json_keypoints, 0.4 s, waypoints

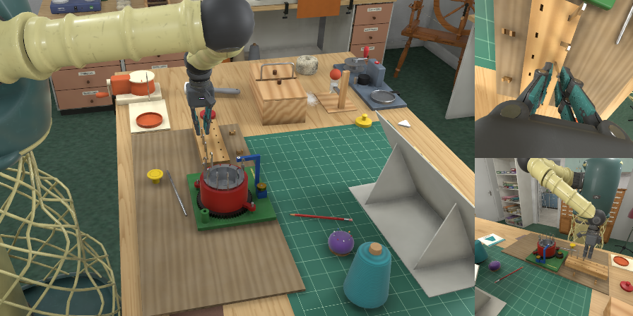R 613 -26 104, 0 0 -100, -98 18 0, 16. Base. Camera 218 -1276 919, 31 75 -58, 92 -38 0
{"arm": {"points": [613.2, -26.7, 223.8, 630.7, -29.7, 103.7, 595.3, -23.2, 103.8]}, "base": [0.0, 0.0, 0.000]}

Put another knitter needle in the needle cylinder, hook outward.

{"arm": {"points": [613.2, -26.4, 224.0, 623.0, -28.1, 104.0, 603.3, -24.6, 104.0]}, "base": [0.7, 0.1, 0.000]}
